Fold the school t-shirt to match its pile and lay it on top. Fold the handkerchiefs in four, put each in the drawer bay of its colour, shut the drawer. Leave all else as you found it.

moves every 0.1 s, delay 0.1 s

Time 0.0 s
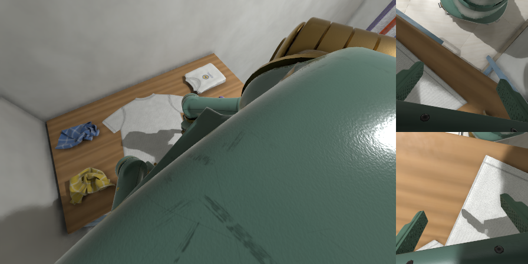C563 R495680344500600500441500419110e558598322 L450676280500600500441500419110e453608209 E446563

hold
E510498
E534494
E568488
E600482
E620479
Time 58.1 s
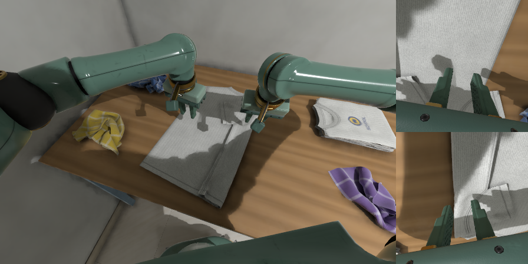C555 R546601333505597525403499523028e612548298 L493602340505600508412501548028e429545296 E490555

R510500494499503499500 L510499500501503500500 B499495517
R509499494499503500500 L510499500500503500500 B499496516
R509499494500503500500 L510499499500503500500 B500496515
R508499495500503500500 L509500500500503500500 B500496515
R508500495500503500500 L509500500500503500500 B500496514
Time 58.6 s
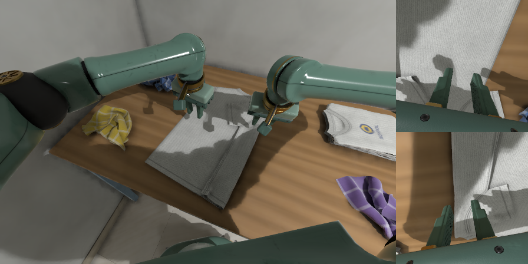C555 R551601330507597525404500528028e616547295 L498602340506599508415500553028e434545297 E490555

R507500495500503500500 L509499499500503500500 B500496513
R507499495500502500500 L508499499 B500496512
R506499495500502500500 L507500499500502500500 B500497511
R506500495500502500500 L507500499500502500500 B500497511
R505500496500502500500 L506500499501502500500 B500497510
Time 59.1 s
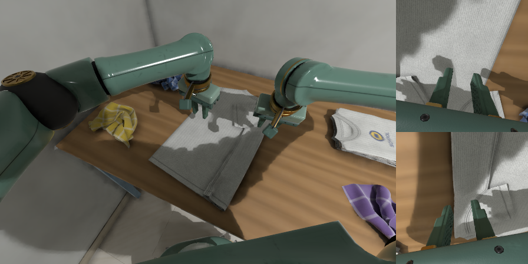C555 R555601327508597524406499533028e619546292 L502602340506600508418500557028e438545297 E490555

R505500496500502500500 L506499499501502500500 B500497509
R505499496 L505499499500502500500 B500498508
R504499497500501500500 L504499500 B500498507
R503499497500502500500 L503500500500501500500 B500498506
R503500498 L503500499 B500499505
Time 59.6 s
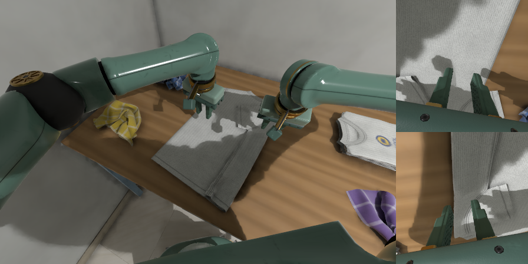C555 R557601326508597524407499536028e621546290 L505602340506600508420500559028e441545297 E490555

R502500498 L503499499500501500500 B500499504
R501499498 L502499499 B500499504
hold
R501500499500501500500 L501500500
hold
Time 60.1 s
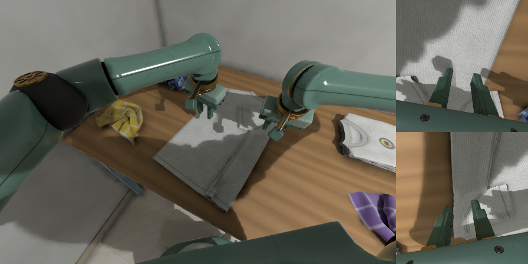C555 R558601325508597524407499537028e621546289 L506602340506600508420500560028e442545297 E490555

L501499499
R500499499
hold
hold
hold
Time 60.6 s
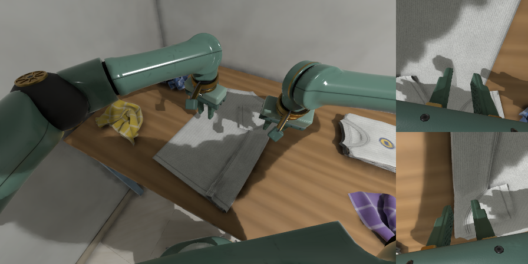C555 R558601325509597524407499537028e621546289 L507602340506600508420500560028e443545297 E490555

R494500507501499500500 L493500494
R487500516502498500500 L486501488
R480499524502497499500 L478501483499500500500
R477498529503496499500 L474501480
R473499534504495499500 L471502478499500501500
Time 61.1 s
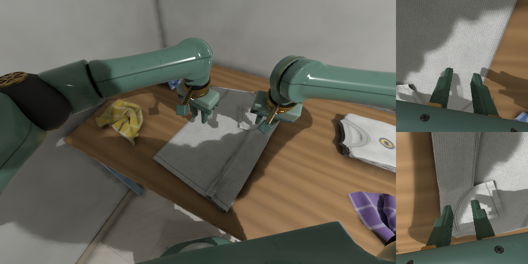C555 R552601332509596526406499534028e617547294 L500602335506600507420500560028e435546296 E490555

R471500537504494499500 L470503476
R469499539505494499500 L470504476498499501500
R468498539505494499500 L471504478
R469498538505493499500 L473504480498500501500
R470499538505493499500 L476505481498500501500
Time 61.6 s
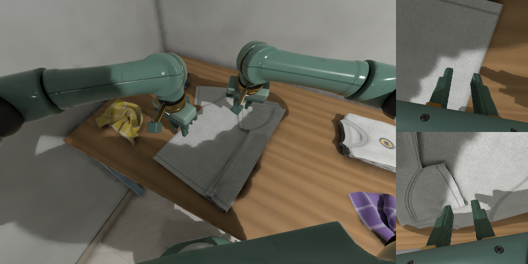C555 R536601352508594533403500524028e601550306 L485604323505600506420500560028e417545293 E490555

R471501536505494500500 L480506484498500502500
R472501534505494500500 L483506487
R473500533505494499500 L486507489
R474500532505494499500 L488508490
R474503531 L489509491
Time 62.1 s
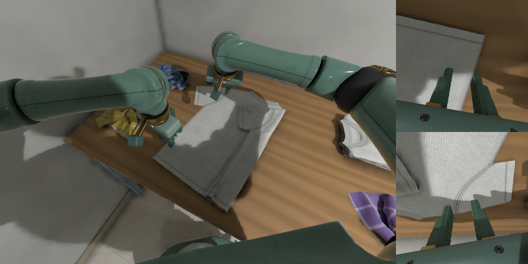C555 R521602371506591541401500513028e583553313 L475608316503600505420500560028e407546288 E490555

R476509528 L491510492
R476514526 L492511493
R477519525 L493512494
R479521522 L495511496
R483520519 L497510497
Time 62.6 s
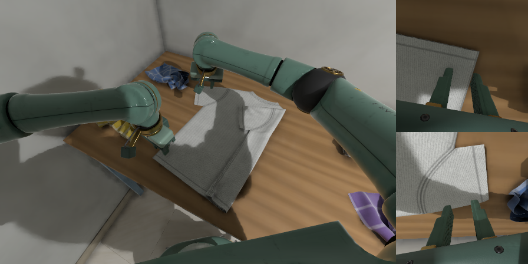C555 R509609385505591542401500511028e563556316 L471614312503600504420500560028e402550285 E490555

R487516514 L499508498
R490512509 L500506499
R494506505
hold
hold
